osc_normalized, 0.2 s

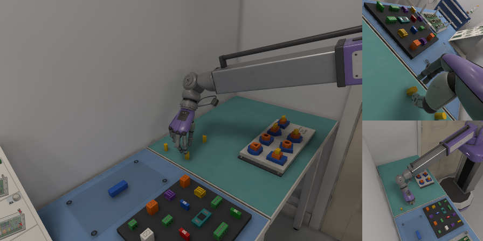R 760 217 795, 0 0 -100, -25 97 0, 30, tips 15 25 122, 24 70 123, 6 70 123, -9 32 78, -19 32 71. Base. Camera 280 704 1272, 63 -62 -47, -72 -69 -6

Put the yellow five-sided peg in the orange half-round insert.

[0.007, -0.008, -0.085, 0.011, -0.001, 0.028, 0.47, 0.000, 0.023, -0.001, 0.000, -0.019, 0.000, 0.000, -0.004, -0.001, 0.000, 0.000, 0.000, 0.000, 0.000, 0.000, 0.000, 0.000, 0.000]
